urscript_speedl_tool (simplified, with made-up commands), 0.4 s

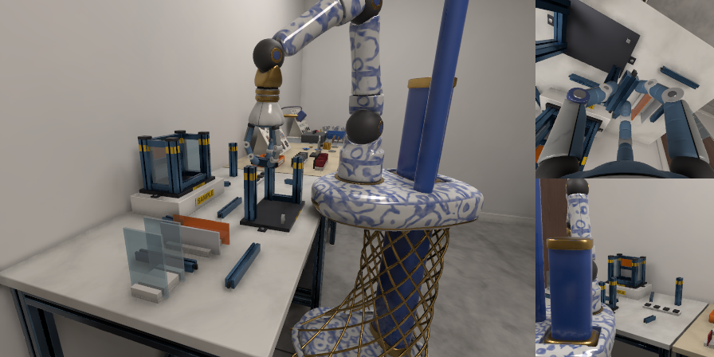R -5 152 710, -3 100 6, -40 5 -92, 29, tips 0 -19 147, 20 13 147, -20 13 147. Base. Camera 355, 0 28 96, 100 -1 0

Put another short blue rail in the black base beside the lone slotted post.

speedl(in_tool([0.008, -0.040, 0.029, -0.10, -0.08, 0.04]), a=5)
rq_move(230)
set_thumb([0.000, 0.019, -0.008])
set_index([-0.001, -0.013, -0.003])
set_middle([0.002, -0.008, -0.003])
set_base([0.000, 0.000, 0.000])
